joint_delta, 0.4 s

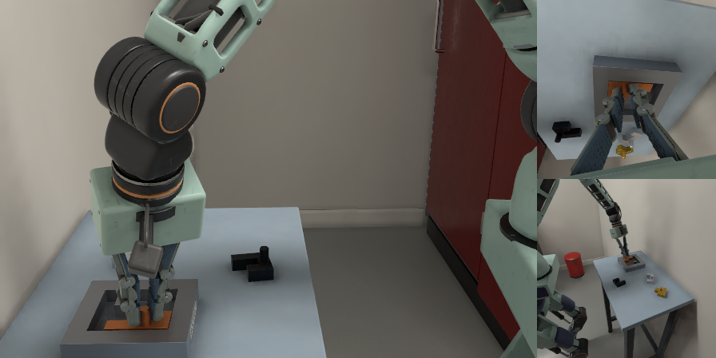R joints -13 33 19 105 -43 53 118, 513 129 60, 19 -34 -92, 86 50 0, 12. Torso joints 380. Camera 314 691 408, 10 -94 -33, -99 -11 0

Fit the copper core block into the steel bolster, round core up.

R499501500501501497503488
